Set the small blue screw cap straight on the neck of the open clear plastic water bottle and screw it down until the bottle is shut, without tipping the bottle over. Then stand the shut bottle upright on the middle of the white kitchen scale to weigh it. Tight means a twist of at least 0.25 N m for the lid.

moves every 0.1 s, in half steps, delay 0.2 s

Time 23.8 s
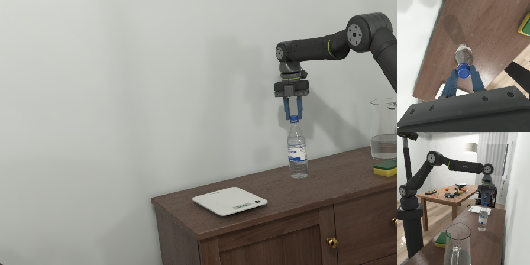C512 R571606757500600501581501441030

R498536499498594501500
R498538499498594501500
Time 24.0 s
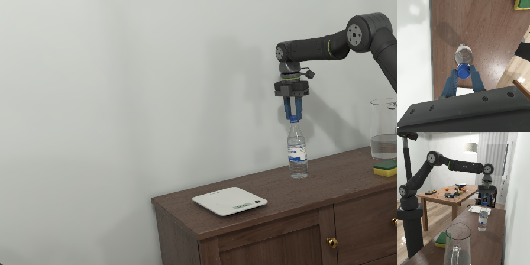C512 R571606757500600501555501417030

R498538499498596501500
R498538499498594501500
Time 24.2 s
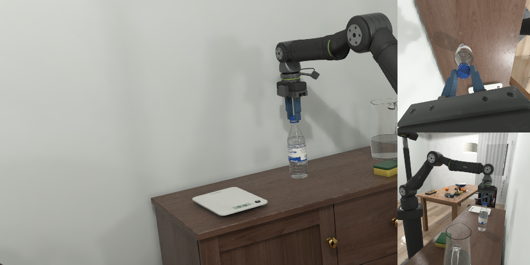C512 R571606757500600501524501403030

R498538499498594501500
R498538499498592499500
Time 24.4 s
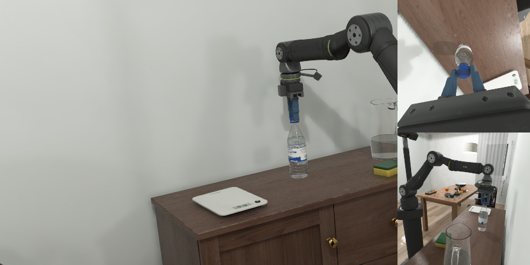C512 R571606757500600501489501401030

R498538499498592499500
R499538498498596501500
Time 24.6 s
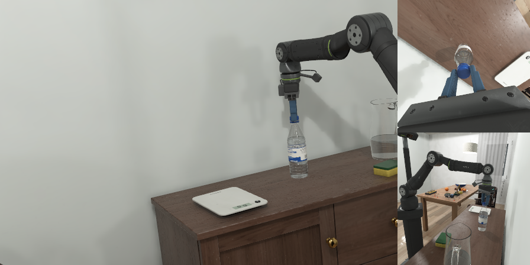C512 R571606757500600501458501409030

R499538498498594501500
R498538499498594501500
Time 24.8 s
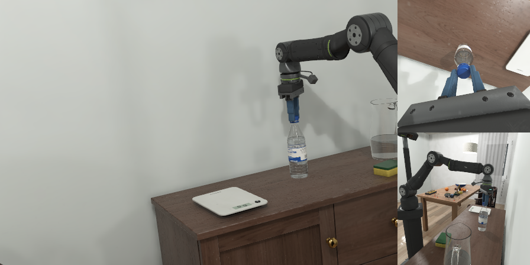C512 R571606757500600501429501430030

R498538499498594501500
R498538499498596501500
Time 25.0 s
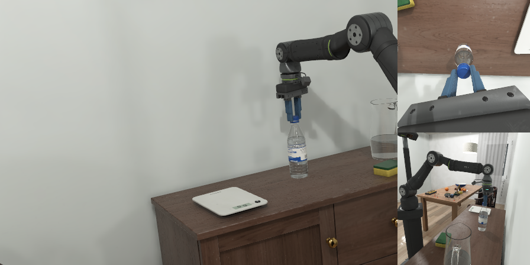C512 R571606757500600501409500458030

R499538498498594501500
R498538499498594501500
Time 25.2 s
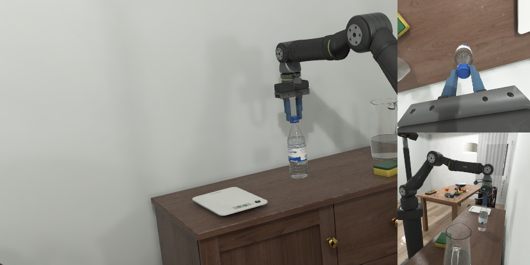C512 R571607757500600501400500491030

R498538499498596501500
R498538499498594501500
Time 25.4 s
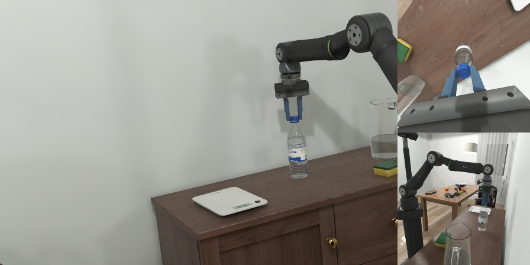C512 R571607757500600501403500526030

R498538499498594501500
R498538499498588501500
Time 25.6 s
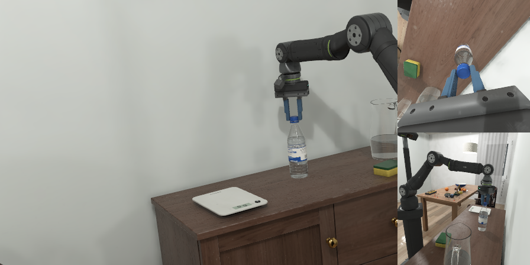C512 R571607757500600501418500557030

R498538499498582501500
R498538499499572502500
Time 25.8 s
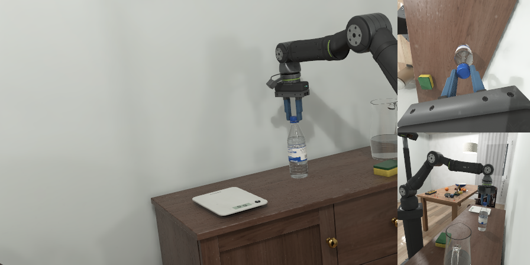C512 R571607757500600501434500576030

R498540499499564502500
R499538498498556501500
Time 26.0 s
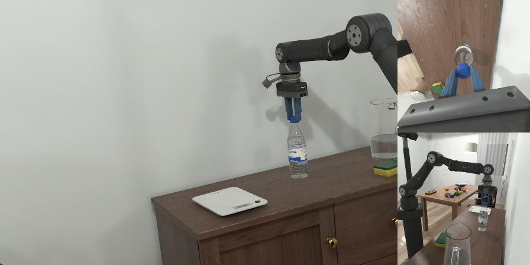C512 R571607757500600501458500591030

R501538498498544499500
R501538498498532499500
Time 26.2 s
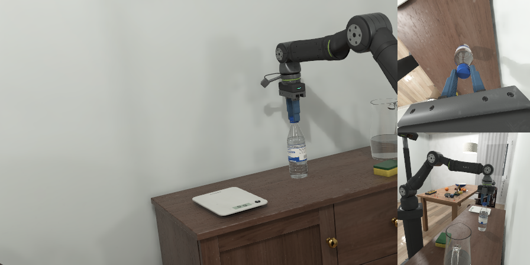C512 R571607757500600501479499598031

R500540500498522499500
R500538500498518499500
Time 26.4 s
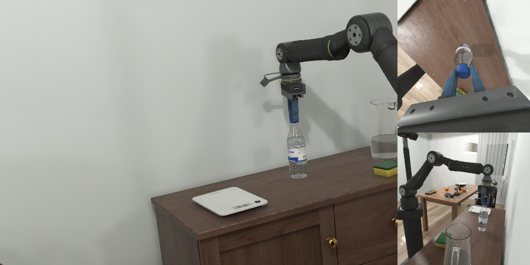C512 R571607757500600501493499600030

R499502502500500500500
hold
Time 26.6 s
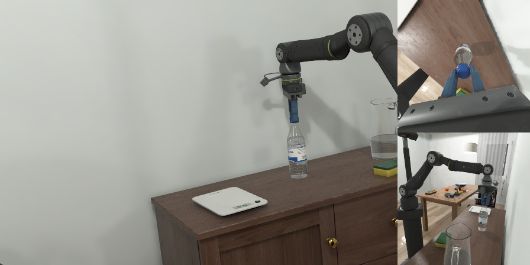C512 R571607757500600501499499600030

hold
hold
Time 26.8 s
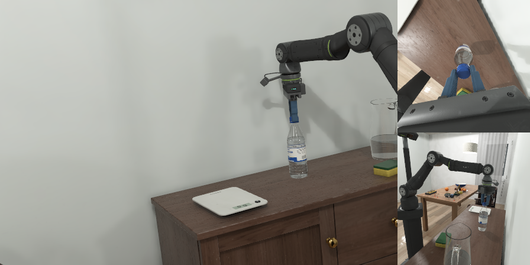C512 R571607757500600501498499600030

hold
R497482497
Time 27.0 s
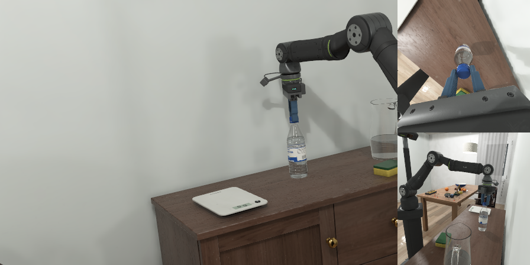C512 R571607757500600501498499600030

R491462493
R485452487
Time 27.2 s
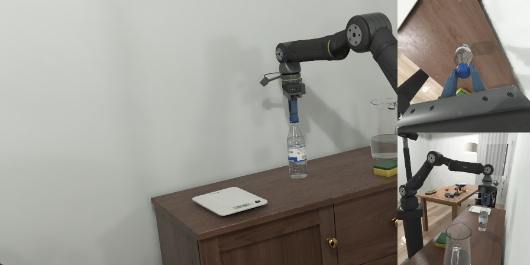C512 R571607757500600501498499600030

R482460484
R484472489
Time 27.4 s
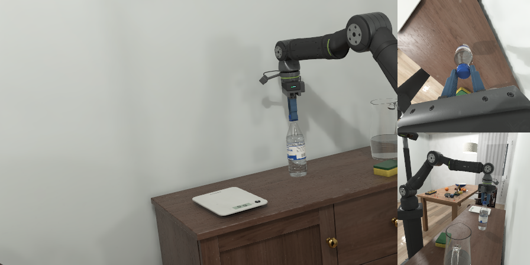C512 R570602756500600501498499600030

hold
hold
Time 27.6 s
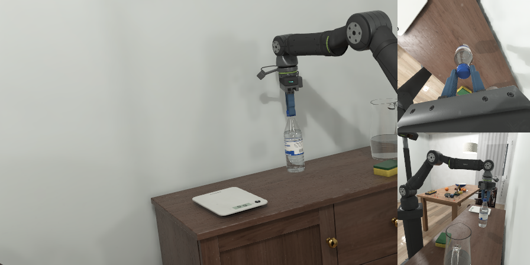C512 R568599755500600501498499600030

hold
R483496485
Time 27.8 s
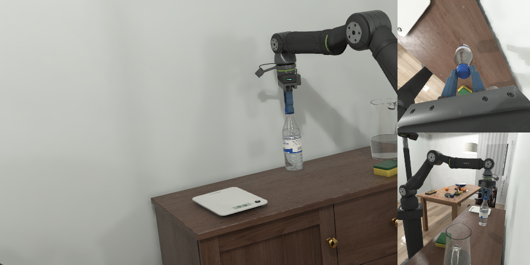C512 R567598755500600501498499600030

R463496469
R439494452
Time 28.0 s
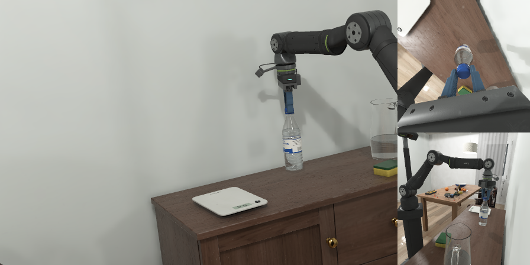C512 R567598754500600501498499600030

R427496442
R415494433
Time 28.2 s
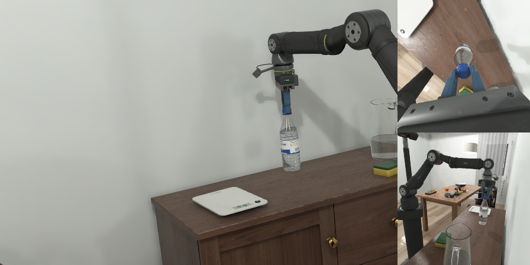C512 R562598750500600501498499600030

R414496430
R412496430
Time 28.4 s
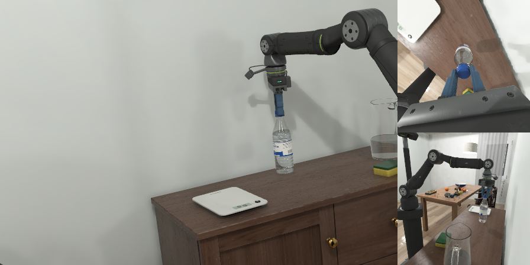C512 R551598742500600501498499600030

R416496431
R414498430
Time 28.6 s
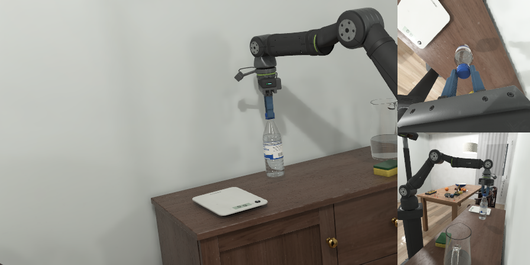C512 R544598736500600501498499600030

R412498428
R412498430
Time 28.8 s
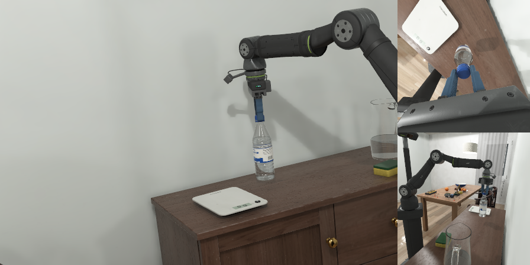C512 R535597729500600501498499600030

R415498433
R420500438
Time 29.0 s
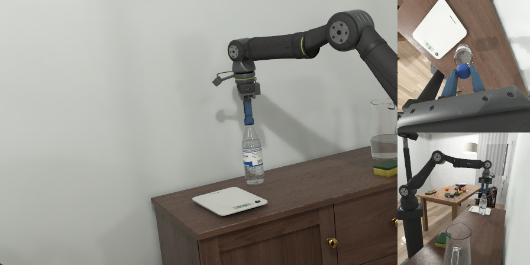C512 R523598720500600501498499600030

R426500444
R445508458
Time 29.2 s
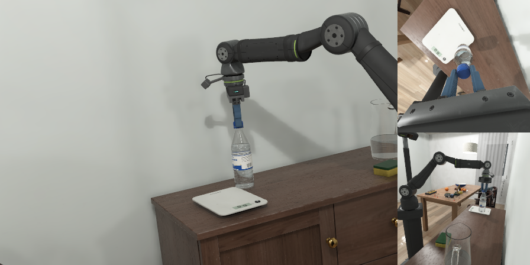C512 R516598715500600501498499600030

R461512468
R478516481
